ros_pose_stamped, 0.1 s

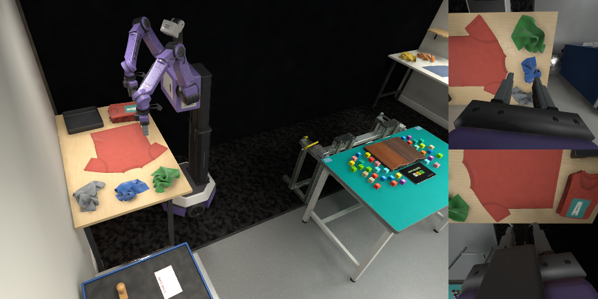R 361 -22 1161, 0 0 -100, 19 -98 0, 40. L 396 393 1184, 0 0 -100, 19 98 0, 40. Base. Camera 688 1728 2219, -39 -65 -65, -89 46 8
right_pose: {position: {x: 0.3606, y: -0.0224, z: 1.1610}, orientation: {x: -0.995, y: -0.098, z: 0.000, w: 0.000}}
right_gripper: {position: 0.0399}
left_pose: {position: {x: 0.3958, y: 0.3927, z: 1.1842}, orientation: {x: -0.097, y: -0.995, z: 0.000, w: 0.001}}
left_gripper: {position: 0.0404}
base: {forward: 0.0000, left: 0.0000, turn_left: 0.000}

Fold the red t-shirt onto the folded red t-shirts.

right_pose: {position: {x: 0.3601, y: -0.0563, z: 1.1169}, orientation: {x: -0.984, y: -0.175, z: 0.000, w: 0.000}}
left_pose: {position: {x: 0.3867, y: 0.3640, z: 1.1361}, orientation: {x: -0.179, y: -0.984, z: 0.000, w: 0.001}}
